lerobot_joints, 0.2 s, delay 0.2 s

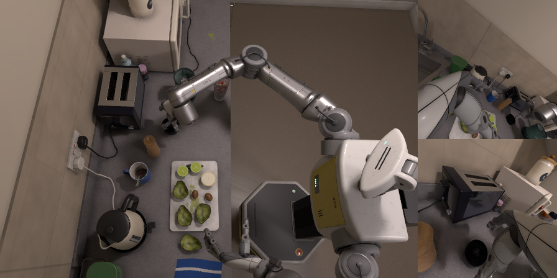R joints 67 61 -57 86 -130 93 -82, 706 -345 1047, 8 8 -99, 51 -86 -3, 104, tips 9 -10 133, 26 113 135, 7 113 136, -11 44 71. L joints 75 93 -48 138 -104 43 -48, 478 123 1301, 20 -89 -40, -92 -31 22, 104, tips 9 10 133, 25 -111 135, 6 -113 135, -11 -113 131. Torso joints 791. Camera 564 184 2219, -3 -35 -94, -100 -2 4
{"right_j1.pos": 67.2, "right_j2.pos": 60.9, "right_j3.pos": -57.4, "right_j4.pos": 86.5, "right_j5.pos": -129.6, "right_j6.pos": 92.7, "right_j7.pos": -82.3, "right_grip.pos": 100, "right_thumb_x.pos": 8.7, "right_thumb_y.pos": -10.3, "right_thumb_z.pos": 133.0, "right_index_x.pos": 25.9, "right_index_y.pos": 112.8, "right_index_z.pos": 134.7, "right_middle_x.pos": 7.1, "right_middle_y.pos": 113.1, "right_middle_z.pos": 135.6, "right_ring_x.pos": -11.1, "right_ring_y.pos": 43.9, "right_ring_z.pos": 71.1, "left_j1.pos": 75.0, "left_j2.pos": 93.2, "left_j3.pos": -48.3, "left_j4.pos": 137.7, "left_j5.pos": -104.3, "left_j6.pos": 42.7, "left_j7.pos": -48.3, "left_grip.pos": 100, "left_thumb_x.pos": 8.7, "left_thumb_y.pos": 10.2, "left_thumb_z.pos": 132.9, "left_index_x.pos": 24.9, "left_index_y.pos": -111.4, "left_index_z.pos": 135.2, "left_middle_x.pos": 6.4, "left_middle_y.pos": -112.7, "left_middle_z.pos": 135.5, "left_ring_x.pos": -11.2, "left_ring_y.pos": -112.9, "left_ring_z.pos": 131.3, "t1.pos": 790.8}

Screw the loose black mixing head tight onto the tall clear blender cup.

{"right_j1.pos": 65.9, "right_j2.pos": 61.0, "right_j3.pos": -60.7, "right_j4.pos": 84.5, "right_j5.pos": -130.9, "right_j6.pos": 84.4, "right_j7.pos": -96.7, "right_grip.pos": 100, "right_thumb_x.pos": 8.2, "right_thumb_y.pos": -10.3, "right_thumb_z.pos": 133.1, "right_index_x.pos": 25.9, "right_index_y.pos": 112.9, "right_index_z.pos": 135.0, "right_middle_x.pos": 7.1, "right_middle_y.pos": 113.2, "right_middle_z.pos": 135.6, "right_ring_x.pos": -11.1, "right_ring_y.pos": 43.9, "right_ring_z.pos": 71.2, "left_j1.pos": 75.0, "left_j2.pos": 93.2, "left_j3.pos": -48.3, "left_j4.pos": 137.7, "left_j5.pos": -104.2, "left_j6.pos": 42.6, "left_j7.pos": -48.4, "left_grip.pos": 100, "left_thumb_x.pos": 9.0, "left_thumb_y.pos": 10.3, "left_thumb_z.pos": 133.4, "left_index_x.pos": 24.7, "left_index_y.pos": -111.9, "left_index_z.pos": 134.6, "left_middle_x.pos": 6.4, "left_middle_y.pos": -112.5, "left_middle_z.pos": 135.6, "left_ring_x.pos": -11.1, "left_ring_y.pos": -112.0, "left_ring_z.pos": 131.2, "t1.pos": 790.8}
